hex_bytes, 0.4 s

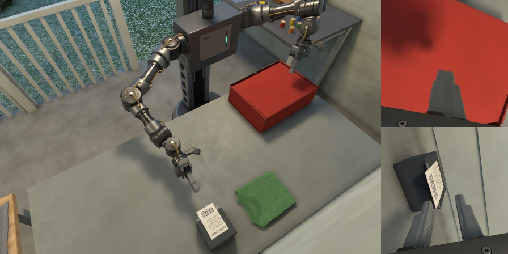R -20 886 317, 48 12 -87, 6 -99 -11, 29. L 488 794 897, -19 90 -39, -79 -38 -49, 0. Base. Camera 1777, -4 82 58, 100 5 0

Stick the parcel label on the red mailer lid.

7E77BC8687D9804801A48800800800800800800FFF800800800
